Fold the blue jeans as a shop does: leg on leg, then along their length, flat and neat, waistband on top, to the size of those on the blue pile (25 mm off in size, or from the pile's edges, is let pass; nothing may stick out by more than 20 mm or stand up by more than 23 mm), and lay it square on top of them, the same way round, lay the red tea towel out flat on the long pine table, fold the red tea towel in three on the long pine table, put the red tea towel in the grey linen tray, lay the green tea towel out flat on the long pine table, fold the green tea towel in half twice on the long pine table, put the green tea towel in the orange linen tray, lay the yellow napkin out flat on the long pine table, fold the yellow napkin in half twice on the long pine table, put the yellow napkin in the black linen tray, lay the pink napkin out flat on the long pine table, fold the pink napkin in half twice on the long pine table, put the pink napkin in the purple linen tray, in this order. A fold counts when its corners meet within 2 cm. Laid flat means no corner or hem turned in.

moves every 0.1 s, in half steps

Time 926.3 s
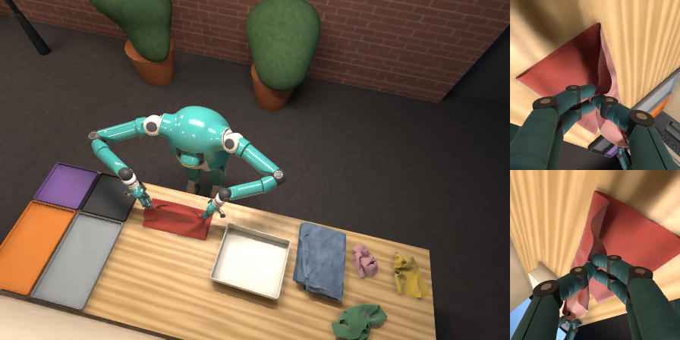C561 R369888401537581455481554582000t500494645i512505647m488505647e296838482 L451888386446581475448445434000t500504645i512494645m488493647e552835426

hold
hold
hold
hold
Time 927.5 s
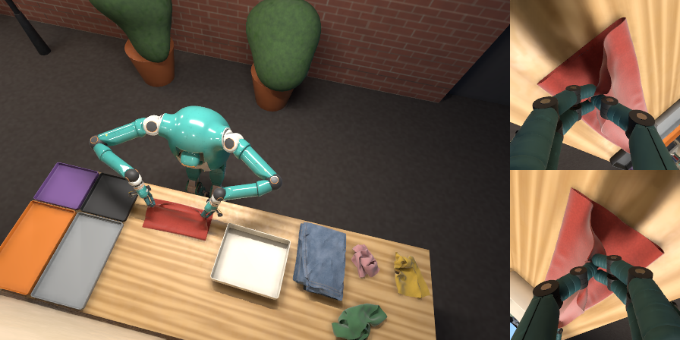C561 R370897408527590465468543585000t500494645i512505647m488505647e298842478 L451898392460590480434457438000t500504645i512494645m488493647e547840421

R502526516509494514500 L501524512500508484500
R501526514509492514500 L501524512502508483500
R501526512509492514500 L501522512502508483500
R502524510507492513500 L504522509502508483500
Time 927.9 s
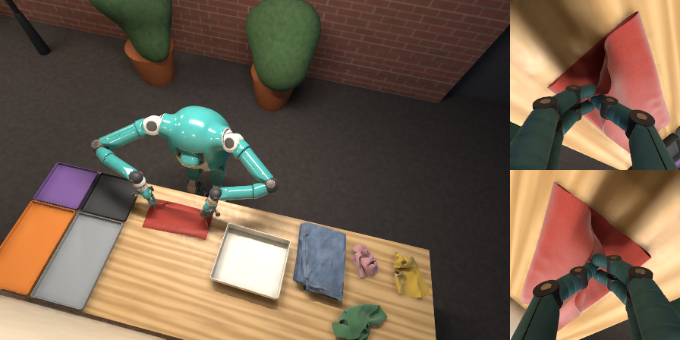C561 R371903411519594472459533585000t500494645i512505647m488505647e300844473 L451903395470594484426466442000t500504645i512494645m488493647e543843417

R502518508507494511500 L504518507501506487500
R501512506506496507500 L506514507500504492500
R500506502503498505500
hold
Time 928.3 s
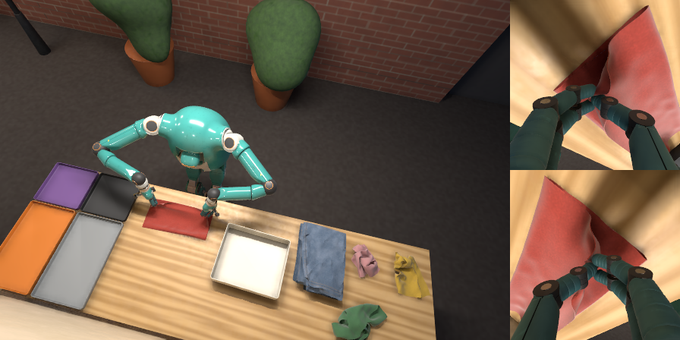C561 R371906412515596476455529585000t500494645i512504647m488505647e302846470 L452905396474595485423470444000t500504645i512494645m488493647e540844415

hold
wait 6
R499504502502498500500 L500504500501502498500
R499508504502498501500 L500510502503502495500
R501512506505498503500 L500514502504502493500
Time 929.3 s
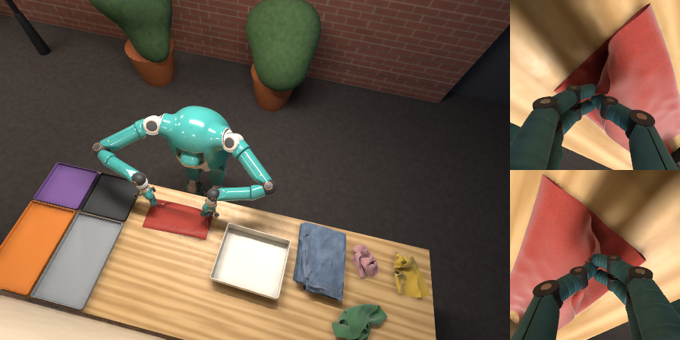C561 R371907412515596477454528585000t500494645i512504647m488505647e302846470 L452906396476596486421472445000t500504645i512494645m488493647e539845415

R502516508507498504500 L499516502504502493500
R502516510510496506500 L499516502504504491500
R502514510510496506500 L497514505504504491500
R502512508507498504500 L499514504504502493500
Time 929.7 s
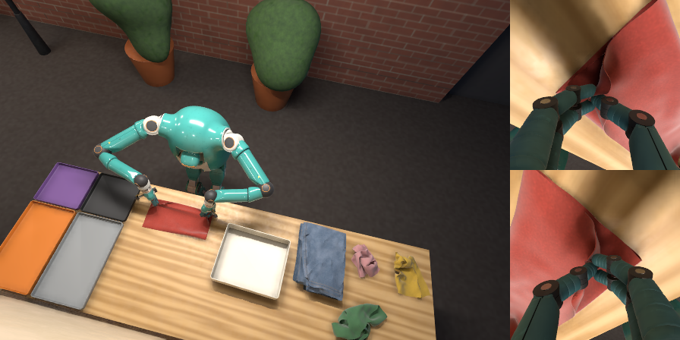C561 R372910414512598483451521585000t500494645i512504647m488505647e304848467 L451910397482598490419479446000t500504645i512494645m488493647e536847412

R499510506 L500510502
R501504504502500501500 L500504502501500498500
R500502502 L500502502
hold
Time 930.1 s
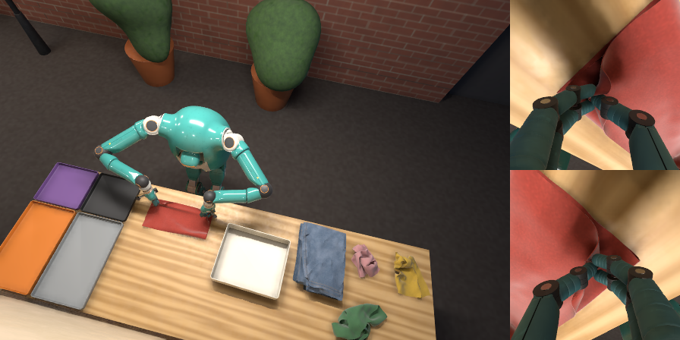C561 R372911415510598485451518585000t500494645i512504647m488505647e304849466 L451911398484598491418482446000t500504645i512494645m488493647e534847412

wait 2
Rt500523486m500480489 Li500516492
Rt500512492i500491494m500491494 Lt500489492i500506496m500510493
Rt500489499i500513499m500512499 Lt500513500i500487501m500489499
Rt500473501i500526500m500523500 Lt500529501i500477501m500481499
Rt500471502i500525501m500524501 Lt500531502i500474502m500472500
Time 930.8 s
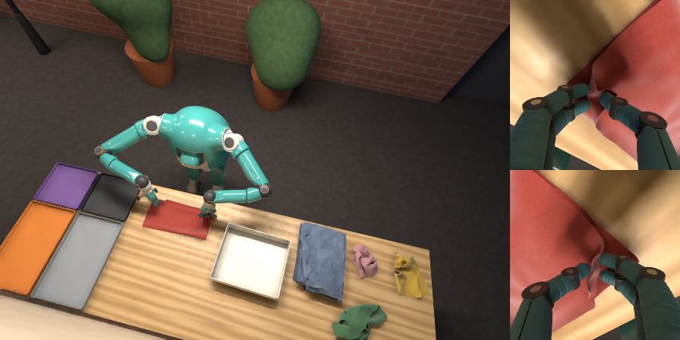C561 R372911415510598485451518585023t500478645i512519646m488518646e304849466 L451911397484598491418482446023t500521645i512480646m488482646e535847412

Rt500478501i500522500m500522500 Lt500523501i500480501
Rt500491500i500511500m500512500 Lt500509500i500490500m500488500
hold
hold
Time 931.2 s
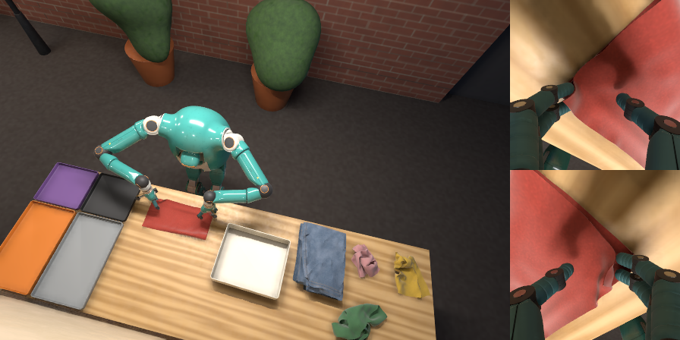C561 R372911415510598485451518585053t500464646i512534647m488533647e304849466 L451911398484598491418482446053t500536646i512466646m488466646e535847412

hold
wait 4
R494500510 L509500504
R488500519 L519500510
R484498528 L529500518
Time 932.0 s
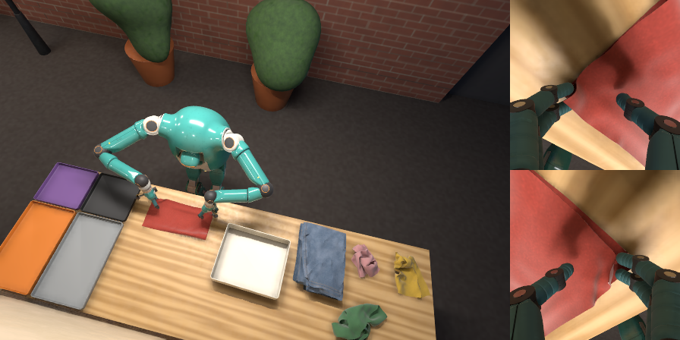C561 R371911417510598485451518585053t500464646i512534647m488534647e303848468 L453911398484598491418482446053t500536646i512465646m488466646e536847413

R481494533500498500500 L532498521500502500500
R481482531499492506500 L529484520499508494500
R486470526501486512500 L526470516495512489500
R491458516502484516500 L517458510492516485500e498464492
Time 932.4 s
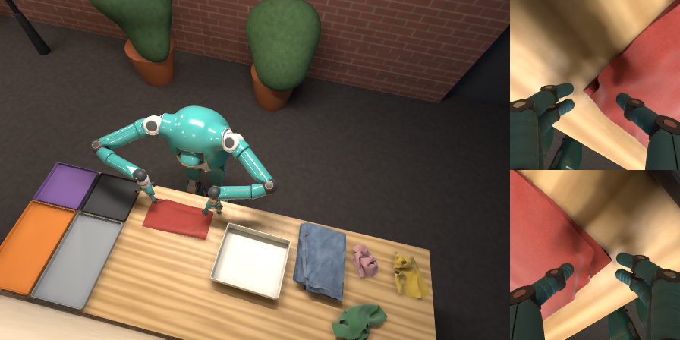C561 R367908424507599485445516582053t500464646i512535647m488534647e300844472 L460908403487599490415484450053t500536646i512465646m488466646e541843416

R496454509500482516500 L508454506493518487500e491464486
R499456502495480514500 L503456503491520490500
R500464498494480510500 L500464502490520492500
R501462496492480510500e502472489 L498462499488522494500
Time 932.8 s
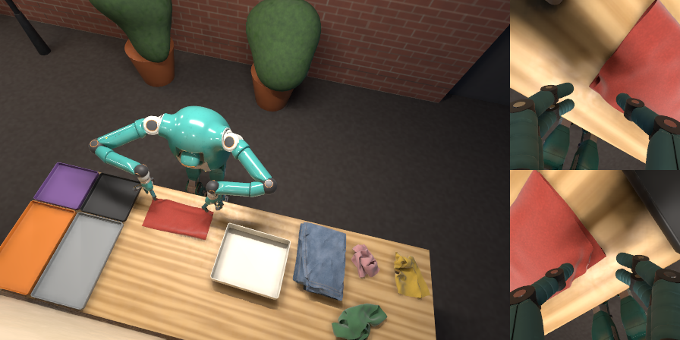C561 R366898424499598483433512573053t500464646i512535647m488534647e300838470 L461898403493599484407488464053t500536646i512465646m488466646e539836413

R503464497492480510500 L497466497488522494500
R503466493492478510500 L493466496488520494500
R502468489494478510500 L488466494488520494500
R501470487494480510500 L486470491488522494500
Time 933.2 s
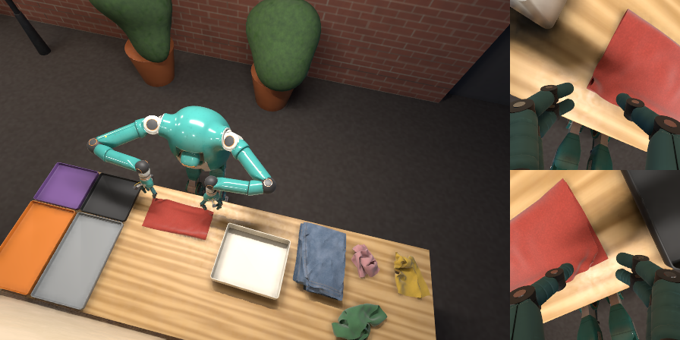C561 R366891423495597477421511561053t500464646i512535647m488534647e301833467 L459891402494597477403489480053t500536646i512465646m488466646e537833411

R503472487492480510500 L485472489488522494500
R504474483492478510500 L483472488488520494500
R506476480492478510500 L483474488489520496500
R507478478492480510500 L477476483489522496500
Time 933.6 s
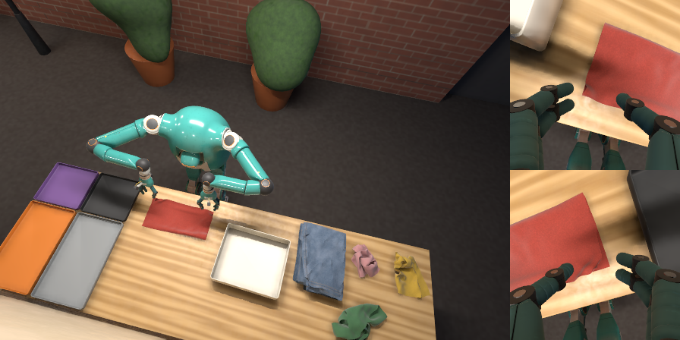C561 R367885419492595470412507547053t500464646i512535647m488534647e302831465 L456885400493595469400492497053t500536646i512465646m488466646e534830409

R507480476492480510500 L473478480488522494500
R508480472492478510500 L470482476488520494500
R509482467492480508500 L467484475490520494500
R509488469494482508500 L468488477491518496500
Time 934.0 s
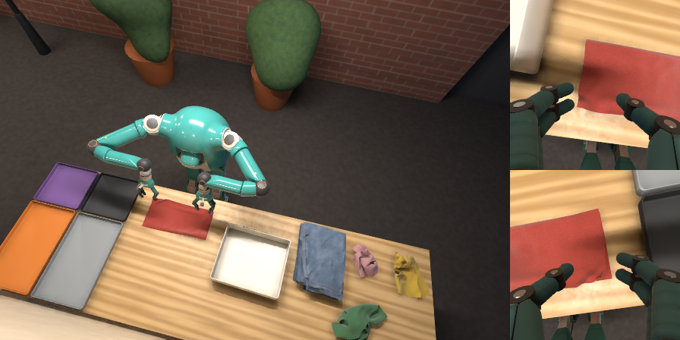C561 R369880413491592463405503532053t500464646i512535647m488534647e305830461 L449880395492593463401497514053t500536646i512465646m488466646e528829405

R508492472494484508500 L470492478491516496500
R507496478495488505500 L476496483493512497500
R507496484497492503500 L483498488496508499500
R504498491
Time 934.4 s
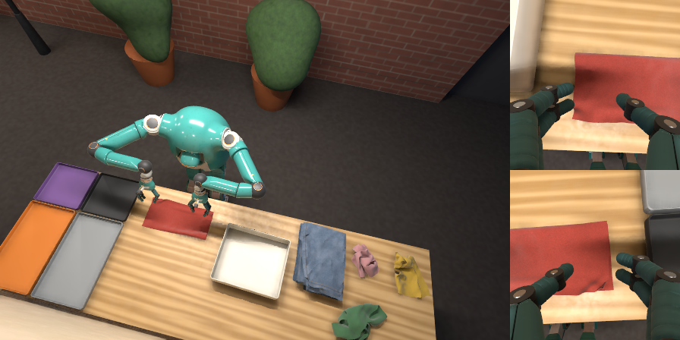C561 R371879408490591459403500523053t500464646i512535647m488534647e306830458 L444879391490591459403500523053t500536646i512465646m488466646e523829403

hold
L500500500
R500500500
R502500500t500504500i500496500m500496500 Lt500496500i500504500m500504500
R513506501505500497500t500505500i500495500m500495500 L495504505504500501500t500495500i500505500m500505500
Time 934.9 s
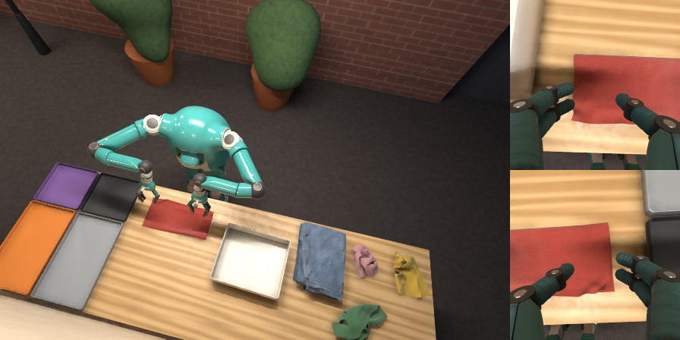C561 R371879407491591459403500523050t500466646i512533647m488533647e307830458 L444879391490591460403500523050t500534646i512467646m488467646e523829403

R523512503509500494500t500505500i500495500m500495500 L490512511511500502500t500495500
R536524504514498491500t500501500i500499500m500499500 L486524518519502502500t500499500i500501500m500500501
R545536506520498487500t500507499i500495499m500495499 L483532523523502503500t500493498i500505499m500505499
R544542504523498484500t500502500i500498500m500498500 L483538523526502504500t500498500i500503500m500502500
